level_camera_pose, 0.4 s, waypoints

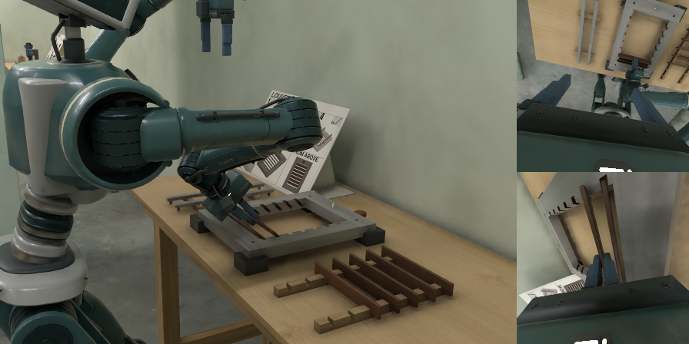R -8 483 1231, 61 71 34, -62 70 -34, 6. L -103 102 1394, 0 100 0, 48 0 -88, 110. Base. Camera 1344, 0 29 96, 100 -1 0
R498621558561571534438570466006 L474525599500600500548500412110 B500500500

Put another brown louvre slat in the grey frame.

R500623559561571534437570466000
